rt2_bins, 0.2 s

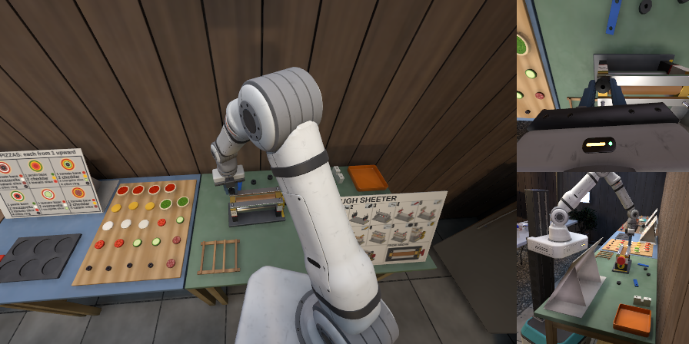R 428 365 157, 0 0 -100, 41 -91 0, 26. Base. Camera 0 166 810, 64 13 -76, 20 -98 0

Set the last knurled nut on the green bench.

0 128 128 136 128 128 124 255 128 128 128
